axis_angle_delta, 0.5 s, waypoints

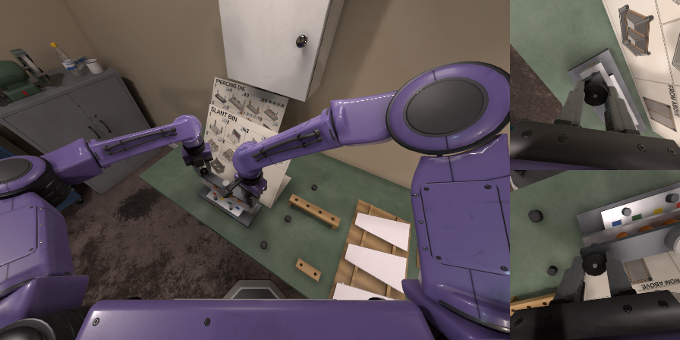R 423 14 133, 0 0 -100, 62 78 0, 33. L 543 202 132, -1 0 -100, 30 -95 0, 31. Base. Head 0 52. Camera 125 0 672, 62 0 -79, 0 -100 0

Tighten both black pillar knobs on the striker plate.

right position: -0.1 0.1 0.1; rotation: 0.00 0.00 -1.00 51.3; gripper: 0.0
left position: 0.2 0.1 0.1; rotation: 0.00 -0.01 -1.00 57.8; gripper: 0.0
base: 0.0 0.0 0.0
